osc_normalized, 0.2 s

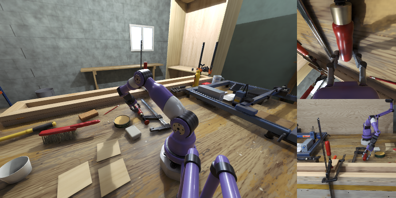R 326 -318 26, -8 -55 -83, 65 60 -47, 39. Camera 28 312 438, 27 -86 -43, -95 -30 0

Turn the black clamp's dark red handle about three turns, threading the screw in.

[-0.020, -0.019, 0.005, 0.398, -0.429, -0.021, 0.06]
